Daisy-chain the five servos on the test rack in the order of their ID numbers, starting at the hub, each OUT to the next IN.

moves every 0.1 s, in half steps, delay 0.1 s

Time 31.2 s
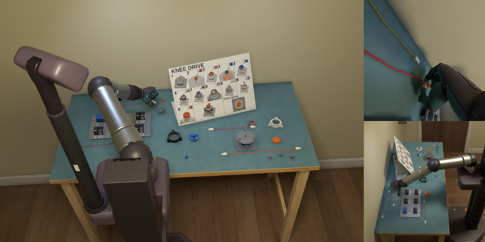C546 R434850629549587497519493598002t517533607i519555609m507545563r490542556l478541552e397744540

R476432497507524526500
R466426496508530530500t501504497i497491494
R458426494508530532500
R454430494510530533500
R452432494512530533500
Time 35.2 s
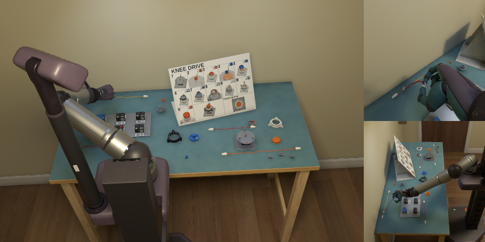C546 R372823619469579553585497553002t520533607i520555609m507545562r490543556l478542551e367731504

R508524468500454502500
R508524468500454500500e467558474
R505522470500454500500e467568476
R504524470500454500500e475572489
R504524470500454502500e484564499
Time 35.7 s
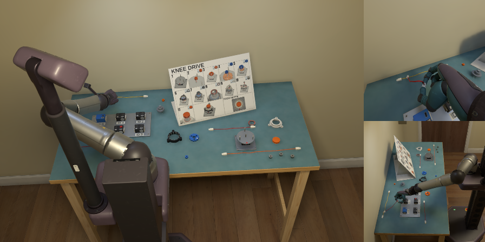C546 R372828613454579540563497578002t519533607i520555609m507545562r490543556l478542551e361740499

R505526472502454502500i501489493e492558510
R505524472502456502500e497552516
R505526472502456502500t499506495i502488492e503548524
R505526474500454500500t499506496i503489493e507544528
R505526476500454500500t498505496i502489494
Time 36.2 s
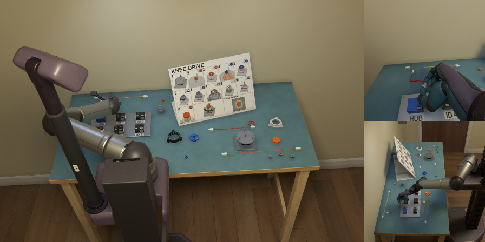C546 R372834606443579523534497594002t519533607i519555609m507545562r490543556l478542551e359752501

R505524480500458500500i503489493
R503518484500464502500i502489494
R505512488500474502500
R502506492500484502500i502489493
R502502496500492500500
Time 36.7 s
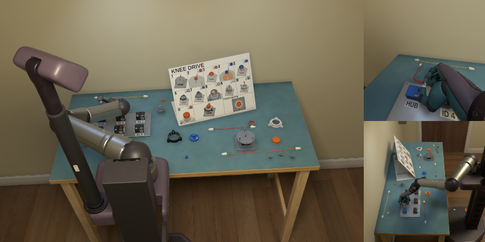C546 R372839601439579504503497600002t518533607i521555609m507545562r490543556l478542551e362759508

hold
hold
Rt503504497i495492494
hold
hold
